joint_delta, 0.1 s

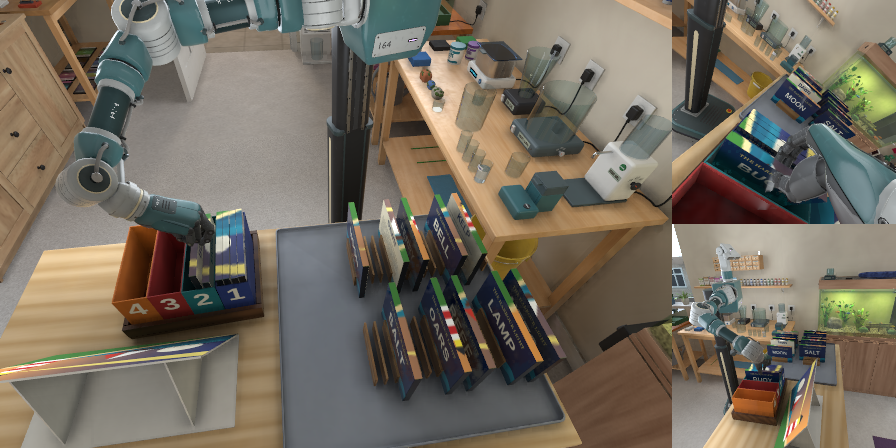R joints 103 95 -128 68 -43 82 63, 310 -555 176, 0 4 -100, 21 98 4, 9, tips 15 35 124, 24 59 125, 7 59 125, -10 43 56, -22 42 51. Torso joints 847. Base. Camera 844 -474 757, -60 27 -76, 40 92 1

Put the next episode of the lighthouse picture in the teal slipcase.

R490489485482535500474491t501517494i499492497m499491496r499500501l500500500 B500500500
